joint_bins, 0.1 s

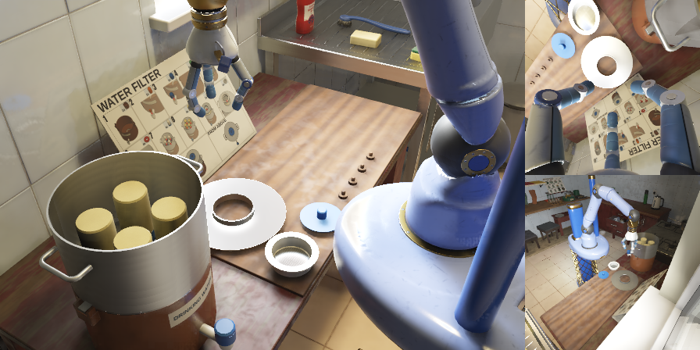R joints -39 19 -27 96 9 67 -22, 483 134 330, 0 0 -100, 85 52 0, 60, tips 0 -38 146, 33 19 147, -33 19 146. Torso joints 585. Base. Camera -148 672 805, 54 -57 -62, -73 -68 -1

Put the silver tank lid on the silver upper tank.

131 131 127 134 130 118 128 108 128 128 128 128 128 128 128 128 128 128 128 128 128
